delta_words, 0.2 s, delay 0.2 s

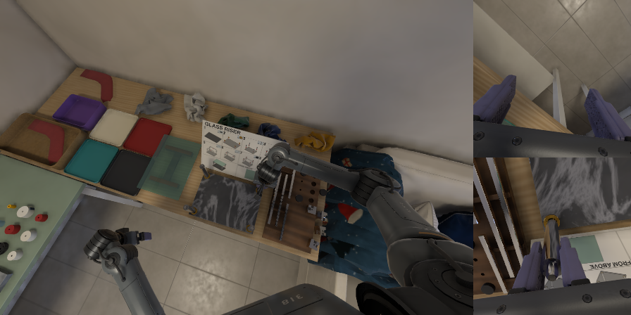R 121 836 203, 0 100 0, -97 0 26, 24. L -421 824 -37, 0 100 0, -96 0 -30, 94. Base. Head -17 68. Camera 987, 0 92 38, 100 0 0

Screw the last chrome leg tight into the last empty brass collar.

R down 1 cw 10 open 15 L right 1 B500500500
